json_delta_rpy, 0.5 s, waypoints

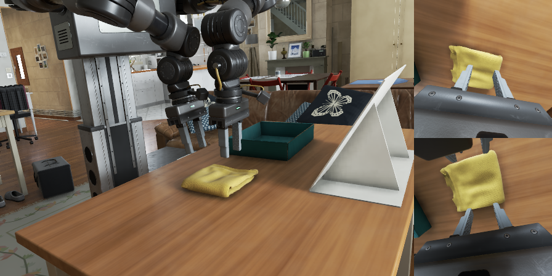R 385 -6 107, 17 7 -98, 19 -98 -4, 46. L 495 15 110, -6 2 -100, 18 -98 -3, 47. Base. Camera 1032 -541 338, -72 65 -24, 68 73 -8

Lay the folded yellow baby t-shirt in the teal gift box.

{"right": {"position": {"x": 12.4, "y": -62.1, "z": -19.2}, "rotation": {"roll": 1.9, "pitch": 0.6, "yaw": 0.0}, "grip": 0.51}, "left": {"position": {"x": 11.1, "y": -60.5, "z": -19.3}, "rotation": {"roll": 2.3, "pitch": 0.4, "yaw": 0.1}, "grip": 0.50}, "base": {"forward": 0.0, "left": 0.1, "turn_left": 0.0}}
